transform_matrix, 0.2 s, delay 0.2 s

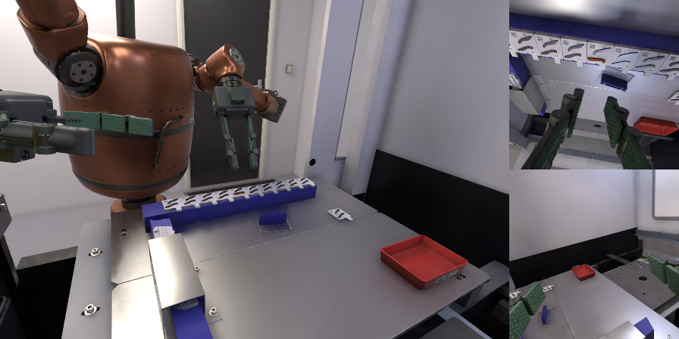R 452 -481 248, 95 29 -7, 30 -95 12, 138. L 498 -192 129, 39 -49 -78, 80 60 3, 34. Camera 691 -730 332, -27 89 -37, 95 31 6
right matrix: 0.032 0.301 0.953 0.452 0.137 -0.946 0.294 -0.481 0.990 0.121 -0.071 0.248; gripper: 0.138
left matrix: -0.457 0.797 0.394 0.498 0.630 0.603 -0.489 -0.192 -0.628 0.025 -0.778 0.129; gripper: 0.034

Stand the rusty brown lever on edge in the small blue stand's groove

right matrix: 0.031 0.302 0.953 0.452 0.137 -0.946 0.295 -0.480 0.990 0.122 -0.071 0.248
left matrix: -0.501 0.771 0.394 0.497 0.612 0.637 -0.468 -0.196 -0.612 0.007 -0.791 0.129
